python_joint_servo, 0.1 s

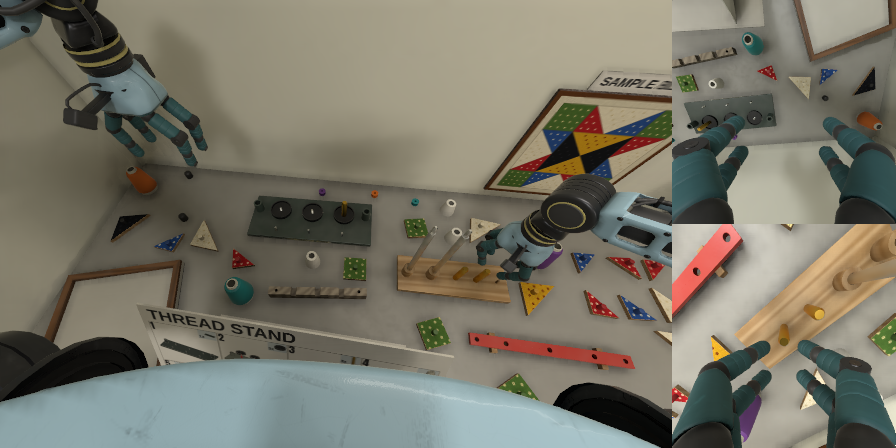R joints 97 79 -120 121 79 -70 -5, 372 -325 92, 0 0 -100, 66 75 0, 28, tips 18 -22 131, 19 22 131, -19 22 131, -19 -22 131. L joints 121 69 -107 108 -76 98 121, 434 316 313, 0 0 -100, 13 99 0, 80, tips 18 48 131, 19 -48 131, -19 -49 131, -19 48 131. Torso joints 740. Base. Head 5 59. Camera 121 6 624, 51 4 -86, 9 -100 0
right.servo_j([1.693, 1.387, -2.093, 2.120, 1.372, -1.217, -0.087])
right.gripper.move(0.028)
right.move_thumb(0.018, -0.022, 0.131)
right.move_index(0.019, 0.022, 0.131)
right.move_middle(-0.019, 0.022, 0.131)
right.move_ring(-0.019, -0.022, 0.131)
left.servo_j([2.116, 1.205, -1.871, 1.892, -1.324, 1.708, 2.119])
left.gripper.move(0.080)
left.move_thumb(0.018, 0.048, 0.131)
left.move_index(0.019, -0.048, 0.131)
left.move_middle(-0.019, -0.049, 0.131)
left.move_ring(-0.019, 0.048, 0.131)
torso.move(0.740)
base.move(0.000, 0.000, 0.000)
head.move(0.085, 1.028)

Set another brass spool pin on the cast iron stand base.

right.servo_j([1.687, 1.381, -2.097, 2.117, 1.366, -1.208, -0.082])
right.gripper.move(0.025)
right.move_thumb(0.018, -0.021, 0.131)
right.move_index(0.019, 0.021, 0.131)
right.move_middle(-0.019, 0.021, 0.131)
right.move_ring(-0.019, -0.021, 0.131)
left.gripper.move(0.081)
left.move_middle(-0.019, -0.048, 0.131)
